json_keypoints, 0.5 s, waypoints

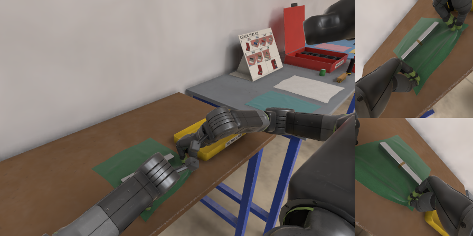R 479 -9 823, 0 -3 -100, 98 18 -1, 0, tips 14 39 125, 23 48 125, 3 47 126, -10 43 56, -22 42 51. L 435 189 820, -1 3 -100, -99 17 2, 0, tips 16 -44 124, 25 -51 126, 7 -49 125, -10 -43 58, -22 -40 52. Base. Camera 46 420 1353, 65 -58 -50, -67 -75 0
{"right": {"points": [480.0, -6.2, 943.0, 469.6, -11.2, 823.2, 489.3, -7.6, 823.0], "thumb": [14.4, 38.5, 125.2], "index": [23.4, 47.7, 124.8], "middle": [3.4, 47.5, 125.9], "ring": [-10.1, 42.7, 55.8], "little": [-21.8, 41.8, 51.0]}, "left": {"points": [436.9, 185.3, 940.3, 425.3, 190.5, 820.5, 445.1, 187.1, 820.2], "thumb": [16.2, -44.2, 124.1], "index": [24.6, -51.5, 125.7], "middle": [6.8, -49.3, 124.6], "ring": [-10.4, -43.1, 57.6], "little": [-21.6, -40.4, 52.0]}, "base": [0.0, 0.0, 0.000]}

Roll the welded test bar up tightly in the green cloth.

{"right": {"points": [480.4, -5.9, 943.3, 469.4, -11.3, 823.6, 489.1, -7.8, 823.3], "thumb": [17.2, 59.5, 117.6], "index": [21.3, 41.4, 121.7], "middle": [4.7, 38.7, 121.0], "ring": [-10.2, 42.9, 55.4], "little": [-21.4, 41.7, 51.1]}, "left": {"points": [458.9, 184.8, 953.0, 432.4, 193.2, 833.4, 484.1, 184.9, 832.8], "thumb": [15.3, -23.6, 124.7], "index": [23.6, -70.1, 125.6], "middle": [6.3, -71.2, 125.5], "ring": [-10.4, -40.3, 65.7], "little": [-21.3, -38.9, 59.7]}, "base": [0.0, -0.2, 0.000]}
